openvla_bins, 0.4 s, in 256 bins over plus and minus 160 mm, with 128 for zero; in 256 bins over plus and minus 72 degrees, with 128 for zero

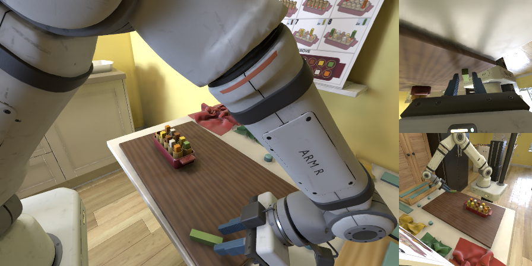R 48 209 364, -68 50 53, -29 48 -83, 31. Camera 404, 1 -86 -51

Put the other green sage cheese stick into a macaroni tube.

128 132 131 128 128 128 72
